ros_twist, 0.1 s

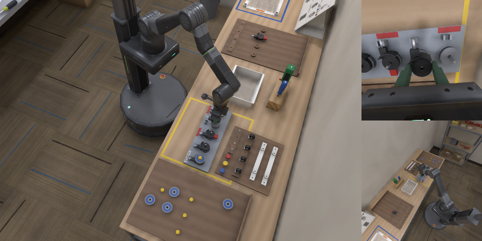R 674 -174 860, 0 0 -100, -28 96 0, 43. Base. Camera 1027 -906 2189, -32 39 -86, 77 64 0

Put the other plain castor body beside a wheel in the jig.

twist: {linear: {x: 0.004, y: -0.008, z: -0.008}, angular: {x: 0.00, y: 0.00, z: 0.00}}
gripper: {position: 0.030}
cmd_vel: {linear: {x: 0.000, y: 0.000}, angular: {z: 0.00}}
